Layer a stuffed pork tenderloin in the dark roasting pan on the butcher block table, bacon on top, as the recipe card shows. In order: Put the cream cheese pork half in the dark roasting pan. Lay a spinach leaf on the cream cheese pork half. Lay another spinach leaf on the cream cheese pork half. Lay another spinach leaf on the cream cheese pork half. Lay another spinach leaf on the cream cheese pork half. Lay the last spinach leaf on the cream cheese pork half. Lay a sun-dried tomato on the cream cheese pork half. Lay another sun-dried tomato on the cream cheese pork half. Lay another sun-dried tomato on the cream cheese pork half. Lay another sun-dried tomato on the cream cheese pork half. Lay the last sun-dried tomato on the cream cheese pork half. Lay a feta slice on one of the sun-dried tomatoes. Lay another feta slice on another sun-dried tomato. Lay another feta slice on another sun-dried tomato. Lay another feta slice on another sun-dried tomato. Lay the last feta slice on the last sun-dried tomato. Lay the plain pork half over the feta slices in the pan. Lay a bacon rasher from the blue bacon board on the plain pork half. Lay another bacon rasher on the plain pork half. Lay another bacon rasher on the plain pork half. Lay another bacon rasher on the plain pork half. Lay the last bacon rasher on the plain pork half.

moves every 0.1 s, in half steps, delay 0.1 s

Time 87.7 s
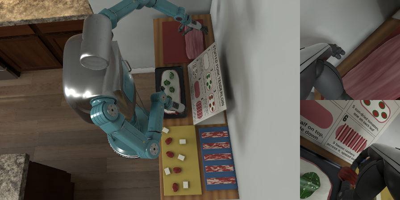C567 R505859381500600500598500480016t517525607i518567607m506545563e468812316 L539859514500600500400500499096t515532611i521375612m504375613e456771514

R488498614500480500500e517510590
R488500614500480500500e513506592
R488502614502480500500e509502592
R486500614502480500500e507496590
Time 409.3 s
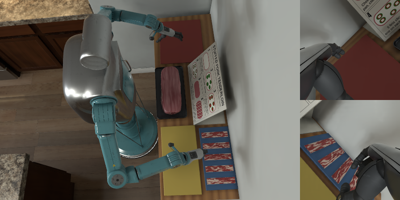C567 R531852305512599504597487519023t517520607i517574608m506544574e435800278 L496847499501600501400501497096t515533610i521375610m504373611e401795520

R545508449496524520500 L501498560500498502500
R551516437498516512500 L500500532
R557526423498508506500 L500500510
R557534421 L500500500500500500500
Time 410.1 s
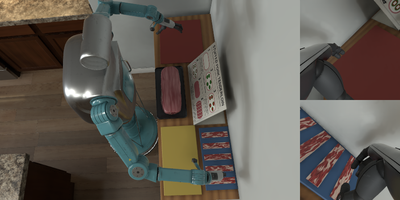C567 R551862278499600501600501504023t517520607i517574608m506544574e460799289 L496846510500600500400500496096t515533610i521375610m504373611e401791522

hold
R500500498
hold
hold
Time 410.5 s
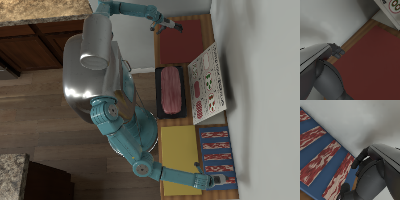C567 R552863276500600500600500504023t517520607i517574608m506544574e461799289 L496846510500600500400500496096t515533610i521375610m504373611e401791522

Rt500498503i499503505m500500504
Rt502490512i500513514m499503520
Rt500479517i501524516m498524542
Rt498473512i503526509m498555544
Rt499478504i505516502m499552528
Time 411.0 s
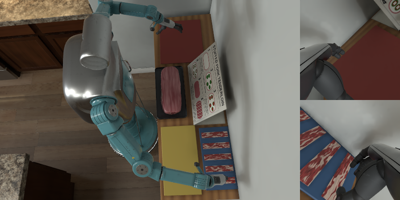C567 R552863276500600500600500504055t517505622i517595624m505555609e461799289 L496846510500600500400500496096t515533610i521375610m504373611e401791522

Rt499488499i504506499m500536508
Rt499495499m500517500
hold
hold
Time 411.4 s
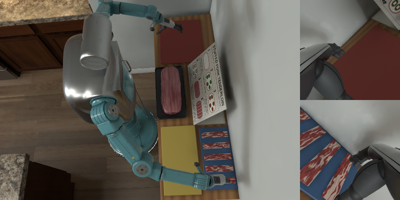C567 R552863276500600500600500504096t516488623i521602625m504604626e461799289 L496846510500600500400500496096t515533610i521375610m504373611e401791522

Rt500503501i500499500m500498500
Rt500508502i500494500m500491500
Rt500511501i500492499m500489499
Rt500512501i500493499m500489500
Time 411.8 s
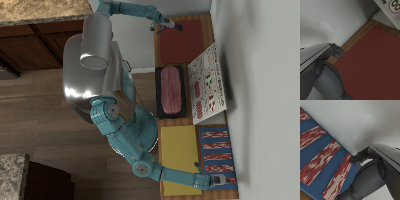C567 R552863276500600500600500504095t515491624i521598627m504602626e461799289 L496846510500600500400500496096t515533610i521375610m504373611e401791522

Rt500510500i500492499m500488500
Rt500510500i500489500m500488500
Rt500510500i500488500m500488500
Rt500510500i500495500m500494500
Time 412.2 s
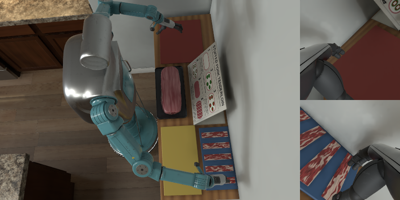C567 R552863276500600500600500504063t515507625i521584625m504585625e461799289 L496846510500600500400500496096t515533610i521375610m504373611e401791522

Rt500509500i500495500m500495500
Rt500500499m500499500
Rt500508499i500490499m500494499
Rt500502500i500499500m500497500
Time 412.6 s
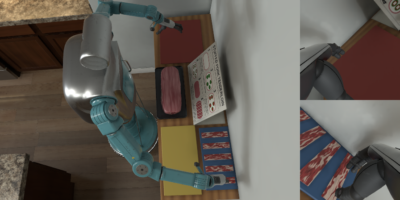C567 R552863276500600500600500504049t515514624i521577625m504579625e461799289 L496846510500600500400500496096t515533610i521375610m504373611e401791522

Rt500508499i500496499m500497499
Rt500499500i500503500m500501500
R500502500
R498514500m500501501
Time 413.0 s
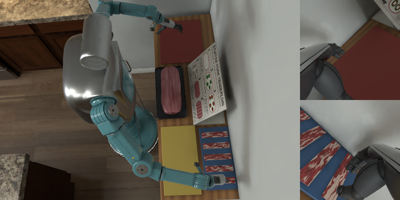C567 R552863276500600500600500504043t515518624i521575625m504577625e461799289 L496846510500600500400500496096t515533610i521375610m504373611e401791522

R498528500
R498534500
R500534500
R500528500
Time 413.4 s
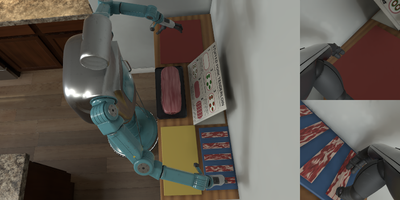C567 R552870276500600500600500504044t515517624i521576625m504577626e463800292 L496846510500600500400500496096t515533610i521375610m504373611e401791522

R500520500
hold
R498508500
hold
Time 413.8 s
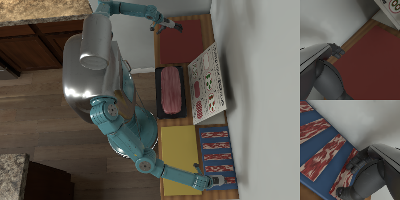C567 R552871276500600500600500504045t515517624i521576625m504576625e464800294 L496846510500600500400500496096t515533610i521375610m504373611e401791522

hold
Rt501508500i500492500m500493500
Rt500512501i502493501m499493502
Rt500514501i502493501m499492501
Rt501515500i501491500m500491500
Rt502517498i500490499m500490499
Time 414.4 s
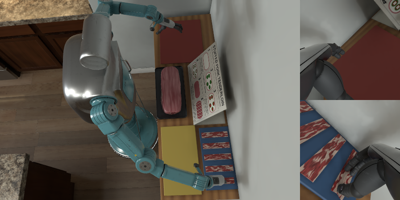C567 R552871276500600500600500504026t515527625i522568626m503568626e464800294 L496846510500600500400500496096t515533610i521375610m504373611e401791522

Rt503516497i499489498m501489498
Ri499489497m501489497
Ri499489497m501490497
Ri499490497
